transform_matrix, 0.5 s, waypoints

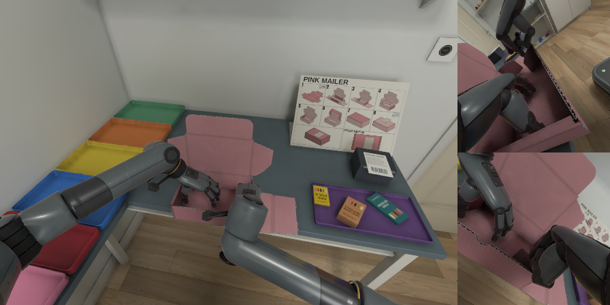R 518 27 844, 18 -1 -98, 98 -1 18, 0, tips 24 44 81, 23 47 124, 6 44 75, -13 40 67. L 555 175 798, 2 -1 -100, -9 100 -1, 79, tips 17 1 124, 28 -95 125, 6 -95 125, -17 -95 121. Base. Head 9 41. Camera 129 12 1402, 75 11 -66, 15 -99 0
right matrix: 0.014 0.984 0.177 0.518 1.000 -0.013 -0.009 0.027 -0.006 0.177 -0.984 0.844; gripper: 0.000; thumb: 0.024 0.044 0.081; index: 0.023 0.047 0.124; middle: 0.006 0.044 0.075; ring: -0.013 0.040 0.067
left matrix: -0.995 -0.094 0.016 0.555 -0.095 0.995 -0.009 0.175 -0.015 -0.010 -1.000 0.798; gripper: 0.079; thumb: 0.017 0.001 0.124; index: 0.028 -0.095 0.125; middle: 0.006 -0.095 0.125; ring: -0.017 -0.095 0.121
base: 0.000 0.000 0.000
head: 0.150 0.720

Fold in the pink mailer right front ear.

right matrix: 0.014 0.985 0.174 0.524 1.000 -0.013 -0.008 0.019 -0.006 0.174 -0.985 0.842; thumb: 0.023 0.045 0.081; index: 0.024 0.047 0.124
left matrix: -0.995 -0.097 0.000 0.554 -0.097 0.995 0.002 0.174 0.000 0.002 -1.000 0.785; gripper: 0.083; thumb: 0.018 -0.001 0.124; middle: 0.006 -0.105 0.125
head: 0.151 0.720
